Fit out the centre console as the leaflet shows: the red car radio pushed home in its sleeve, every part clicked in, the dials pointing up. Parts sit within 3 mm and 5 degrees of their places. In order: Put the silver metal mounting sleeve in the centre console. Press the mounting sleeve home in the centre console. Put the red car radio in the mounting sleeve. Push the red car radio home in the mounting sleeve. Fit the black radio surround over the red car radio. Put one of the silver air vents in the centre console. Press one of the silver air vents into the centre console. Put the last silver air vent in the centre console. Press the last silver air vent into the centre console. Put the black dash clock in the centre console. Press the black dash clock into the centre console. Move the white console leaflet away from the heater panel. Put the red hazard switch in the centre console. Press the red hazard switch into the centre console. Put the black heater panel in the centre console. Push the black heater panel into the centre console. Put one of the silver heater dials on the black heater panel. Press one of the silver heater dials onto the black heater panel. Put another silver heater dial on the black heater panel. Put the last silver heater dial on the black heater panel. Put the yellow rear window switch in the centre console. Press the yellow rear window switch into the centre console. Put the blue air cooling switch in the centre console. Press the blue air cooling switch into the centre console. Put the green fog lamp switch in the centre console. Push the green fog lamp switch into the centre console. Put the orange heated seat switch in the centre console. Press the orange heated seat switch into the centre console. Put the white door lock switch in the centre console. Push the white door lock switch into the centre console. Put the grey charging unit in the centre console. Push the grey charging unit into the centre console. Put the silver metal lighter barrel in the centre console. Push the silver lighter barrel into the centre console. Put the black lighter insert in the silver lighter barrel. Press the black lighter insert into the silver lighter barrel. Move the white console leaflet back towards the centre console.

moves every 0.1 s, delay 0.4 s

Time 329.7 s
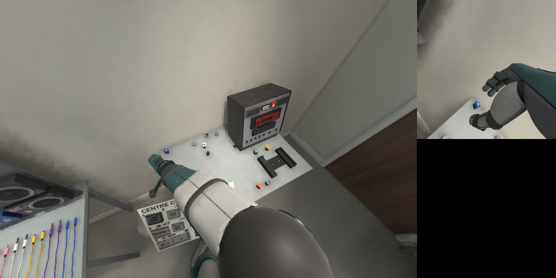C553 R438654319485598516434478572051t515514625i521580625m504579625e510545246 E560554

R505551514494502495500
R506550512494502495500
R507544508495502496500
R507538506496501496500
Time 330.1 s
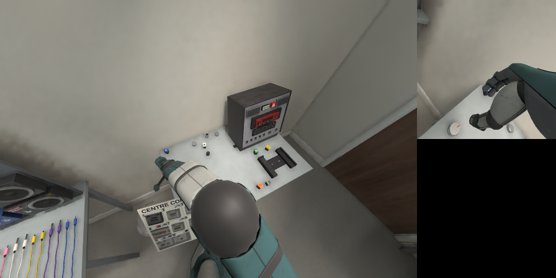C553 R438676326495600506435492575051t515514625i521580625m504579625e502559258 E560554

R505530504497501497500
R503523502497501498500
R503515501
R503510501499500499500
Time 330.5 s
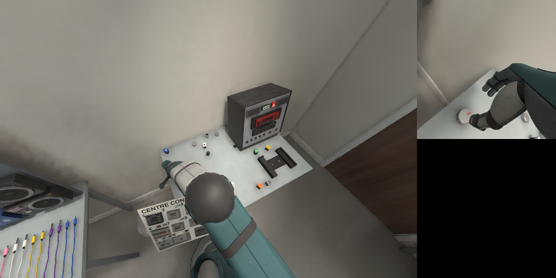C553 R440696330502600498437503577051t515514625i521580625m504579625e496573267 E560554

R502507501
R501505501
hold
hold
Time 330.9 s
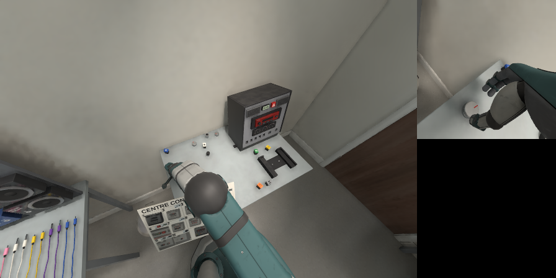C553 R442705331505600494438508578051t515514625i521580625m504579625e495581270 E560554

hold
hold
hold
R499500499
hold
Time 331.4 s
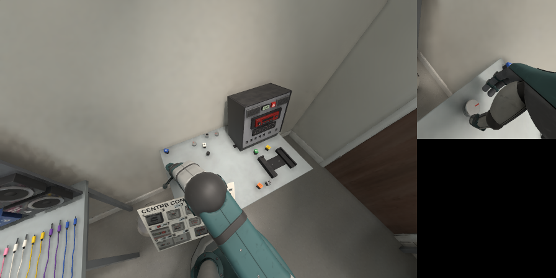C553 R442707331506600494438508578051t515514625i521580625m504579625e494583271 E560554

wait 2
R501506501
R501512501499501500500
R501515501
R501514501
R501514500
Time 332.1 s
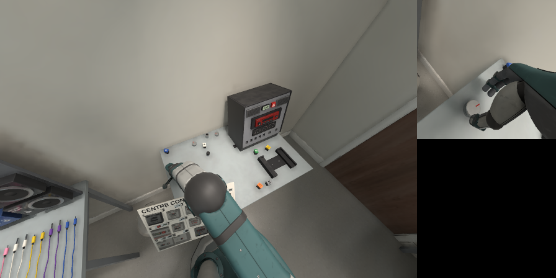C553 R442707331506600494438508578051t515514625i521580625m504579625e494583271 E560554

R500513500
R501511500
R500506500
R500504500
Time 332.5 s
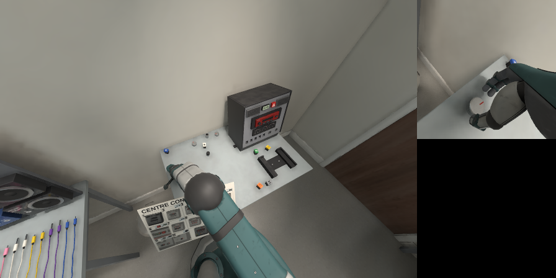C553 R442713331506600493438509578051t515514625i521580625m504579625e493588273 E560554

R500503500
R501502500
R501501499
hold
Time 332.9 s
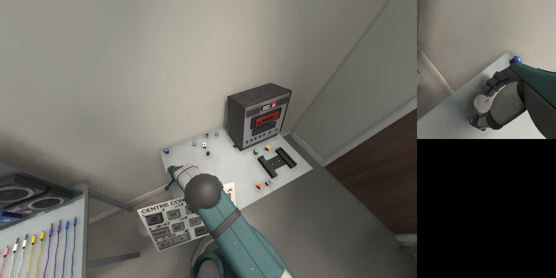C553 R442717331506600493438509578051t515514625i521580625m504579625e493591273 E560554

hold
R500501500
hold
hold
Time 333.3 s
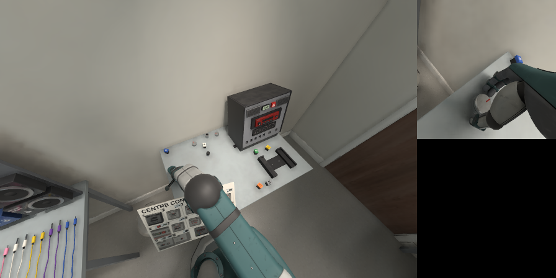C553 R442718331506600493438509578051t515514625i521580625m504579625e493592274 E560554

R501500499t500505500i500494500m500494500
R501500498t500511500i500488500m500488500
Rt500511500i500488500m500488500
R500498499t500510500i500495500m500495500
R500494500t500499500
R500488500t501508498i500495499m500497499
R500482500t501516495i499489497m500493497
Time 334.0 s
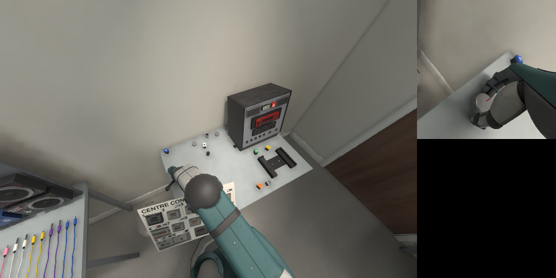C553 R443718331506600493438509578041t515518625i521574625m504574625e493592274 E560554

R500476500t502523493i499485496m500491497
R500474500
R500475500t501522494i499485496m501490497
R500484500
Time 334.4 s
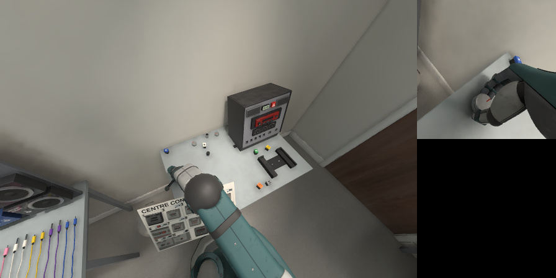C553 R443716331506600493438509578032t515523625i521569625m504569626e493590273 E560554

Rt501515496i500490497m500493498
Rm500493498
Ri500490498
R502496500t501516496
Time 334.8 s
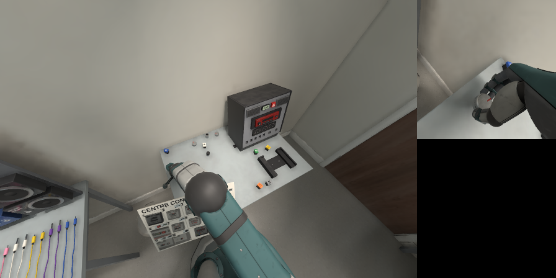C553 R442706331505600493438509578028t515525624i521568625m504568625e495582271 E560554

R509479504502500500500
R516460509504500500500
R521450509505500501500t501517496i499490497
R522450506505500500500
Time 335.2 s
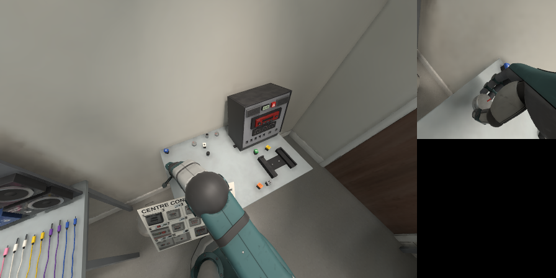C553 R442704331506600493438509578029t515524624i522567625m504568625e495581270 E560554

R524452505504500500500t501519495i499488496m501492497
R525454503504500500500t501522494i499487496m501491497
R528455501505500500500t501523494i499486496
R530456498505500499500
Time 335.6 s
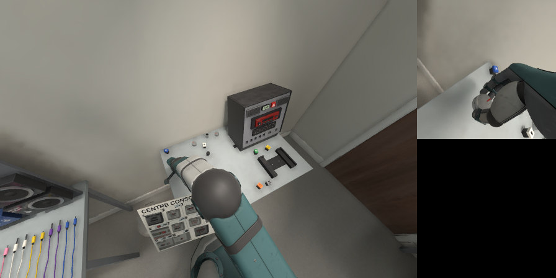C553 R448690334505600498438505579029t515524624i522567625m504568625e501570268 E560554

R531457496505500499500
R531457494505500499500
R532458492505501499500
R530463491505501499500t502521494i499487496
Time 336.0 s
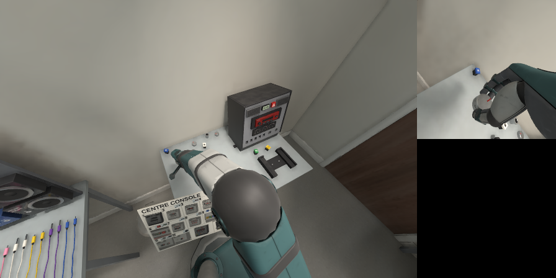C553 R459670335505600505438499579028t515524624i522567625m504568625e511555260 E560554

R520477494
hold
Rt502517495i499490497m500492497
Rt502514497i499492498m500494498
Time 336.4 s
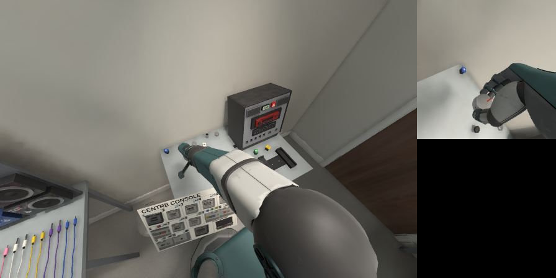C553 R471652333505599513439493579028t515524624i522567625m504568625e522543248 E560554

hold
Rt501516496m500493498
Ri499491498 B503500499
B511500495
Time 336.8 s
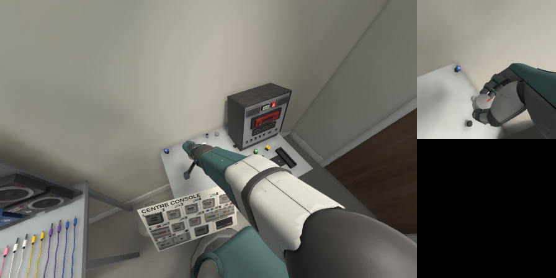C553 R476646332506599516439491579028t515524624i521567625m504568625e525539243 E560554

B522500489
B534499482
B544499476
R502500501 B553499473
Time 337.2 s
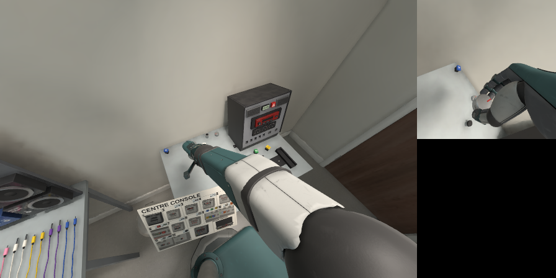C553 R477646332506599516439491579029t515524624i521567625m504568625e526539244 E560554

B559498470
B564498466
B567498466
B568498466
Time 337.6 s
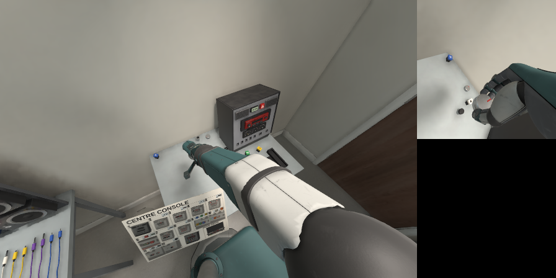C553 R477646332506599516439491579029t515524624i521567625m504568625e526539244 E560554

B565498466
B561498469
B554499473
B547499477
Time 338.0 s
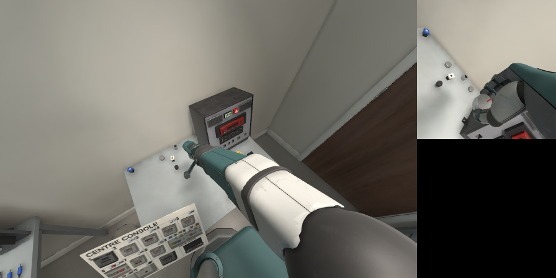C553 R477646332506599516439491579029t515524624i521567625m504568625e525539244 E560554

Rt500515496i500491497 B537499480
B526499486
R498499498 B514500494
B507500501
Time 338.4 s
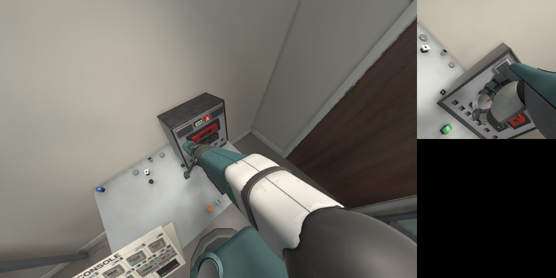C553 R476646332506599516439491579029t515524624i521567625m504568625e525539243 E560554

R499500499 B510500506
B521500513
B534500521
R502500501 B545501528
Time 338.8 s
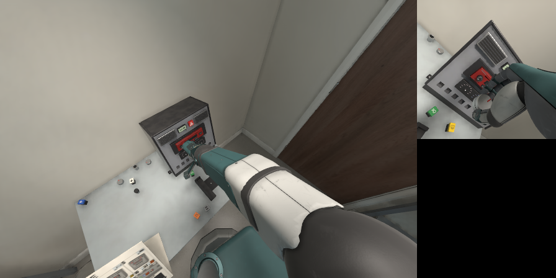C553 R476646332506599516439491579029t515524624i521567625m504568625e525539243 E560554

B553501534
B559502537
R500500500 B564502540
B567502541
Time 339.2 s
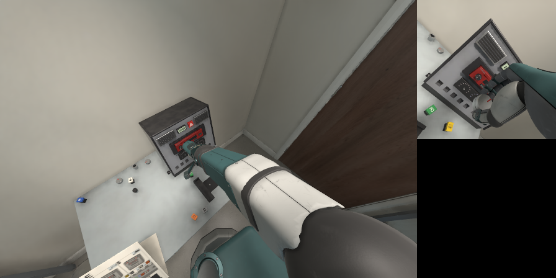C553 R477646332506599516439491579029t514524624i521567625m504568625e526539244 E560554

B567503542
B565503541
B561502536
B555502532
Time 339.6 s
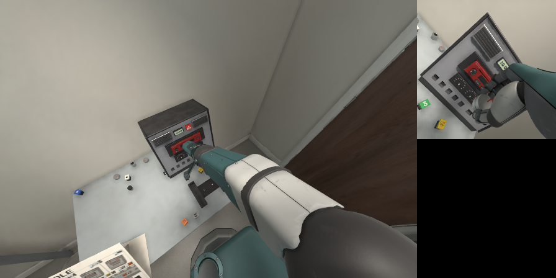C553 R476646332506599516439491579029t514524624i521567625m504568625e525539244 E560554

B547501529
B537501522
B526501515
R500499500 B514500509
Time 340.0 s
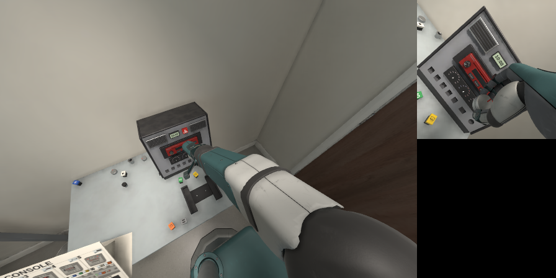C553 R476646332506599516439491579029t514524624i521567625m504568625e525539244 E560554

hold
hold
hold
hold
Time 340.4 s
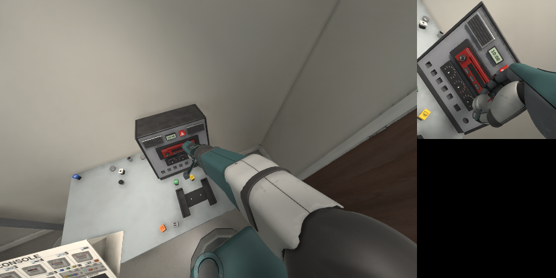C553 R476646331506599516439491579029t514524624i521567625m504568625e525539243 E560554

hold
hold
hold
R487507503510497505500
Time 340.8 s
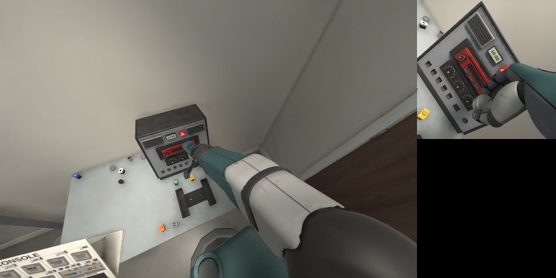C553 R477646332506599516439491579028t514524624i521567625m504568625e526539244 E560554

R474515506520494509500
R469523504525493512500t501517496i499491498m501492497
R471528499525494513500t502519495i499489497m501491497
R476531492526494513500t502522494i499488496m501491496
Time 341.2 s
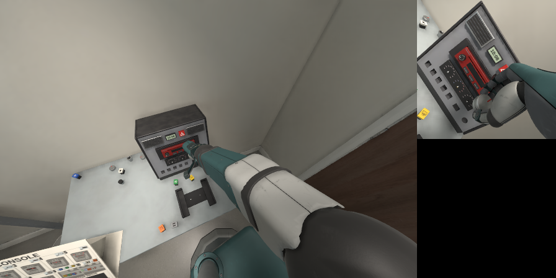C553 R476646332506599516439491579028t514524624i521567625m504568625e525539244 E560554

R480532488526494513500t502523494i499487496m501490496
R483532486526494511500
R485531487527495509500
R483532489527495507500
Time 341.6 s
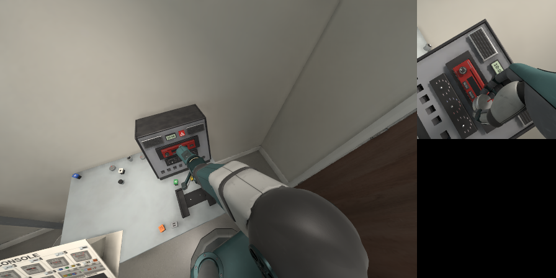C553 R465654335489588545437459566028t514524624i521566625m504568625e517546252 E560554

R479532493525496506500
R479529496521497504500
R483523498515498503500
R487517500509499502500
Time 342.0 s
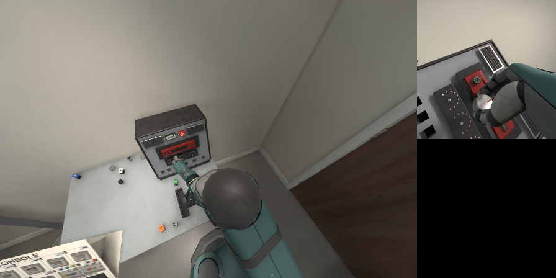C553 R457666331472563573441429539028t514524624i521566625m504568625e503566266 E560554

R490512503505499502500
R493507506
R495503506501500500500
R498501505
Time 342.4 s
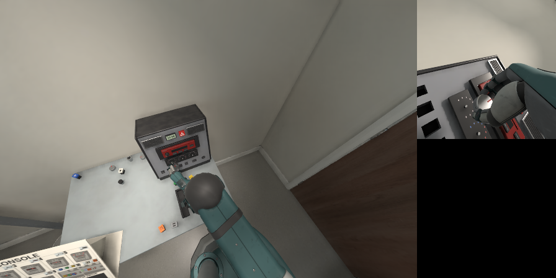C553 R449677330466537586445418513028t514524624i521566625m504567625e493591273 E560554

R499500503
R499500502
hold
hold
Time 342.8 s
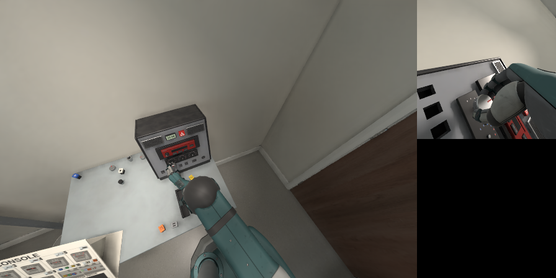C553 R445680332465532588446416509028t514524624i521566625m504568625e491598274 E560554

hold
R499500503499500500500
R498500505497500501500
R498501506497500501500
R498501506497500500500
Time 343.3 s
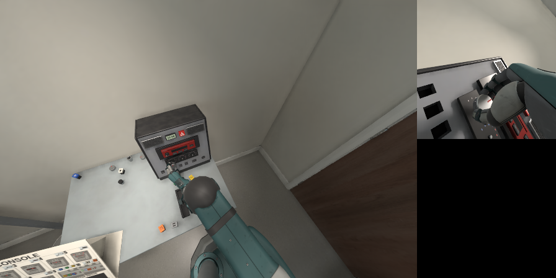C553 R445681333465532588446416509028t514524624i521566625m504568625e491598274 E560554

R498501505498500500500
R499500503
R500500502
R499500501
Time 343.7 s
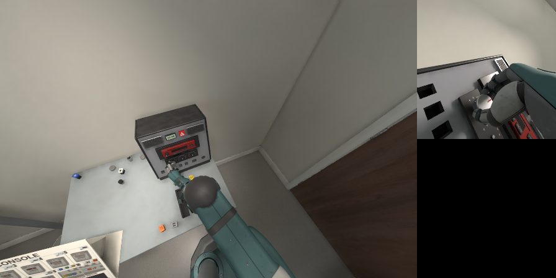C553 R444681335464535587447416511028t514524624i521566625m504568625e492598275 E560554

R499500501
R499500500
R499500500
R499501501t503520494i500490497m500492497
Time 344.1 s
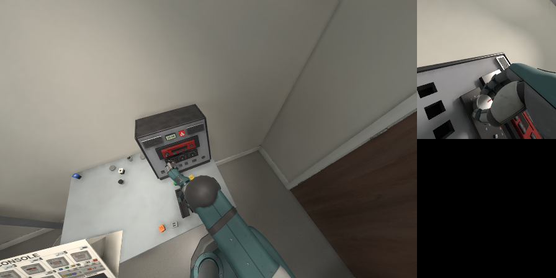C553 R444681336465536586447416513028t514524624i521566625m504568625e492598275 E560554

Rt503520495i500491498
R500501501t502517496i499492498m500493498
R500500501t501520495i499490497m500492497
R500500501
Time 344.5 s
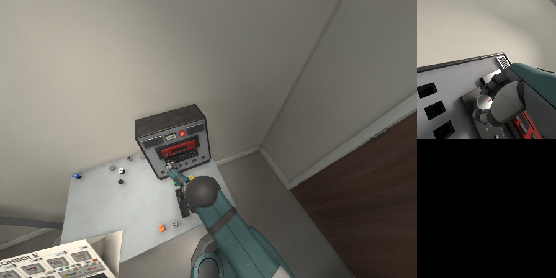C553 R443681337464536586447416513028t514524624i521566625m504567625e492598275 E560554

hold
Rt501516496i500492498m501493498
hold
hold
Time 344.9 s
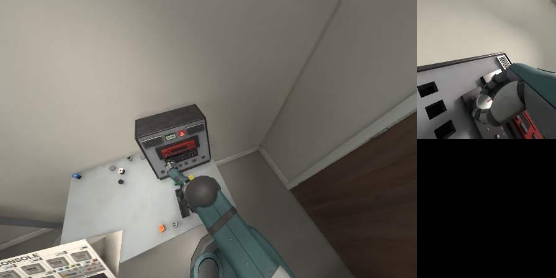C553 R443682337465536586447416513028t516524624i521566625m504568625e492598275 E560554

Rt500508499i499496499m500496499
Rt500499500i499500500m499500500
Rt500498500i500502500m500502500
Rt500497500i500504500m500504500
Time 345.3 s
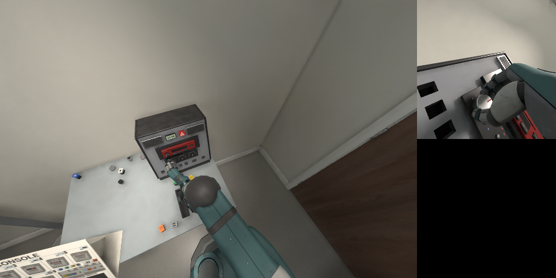C553 R443682337465536586447416513028t515524624i521566625m504568625e492598275 E560554

Rt500491500i500511500m500511500
Ri500511501
Rt500495500
Ri500503500
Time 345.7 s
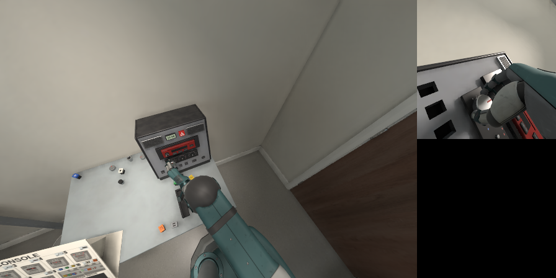C553 R443682337465536586447416513032t515521625i521568625m504569626e492598275 E560554

hold
hold
hold
hold
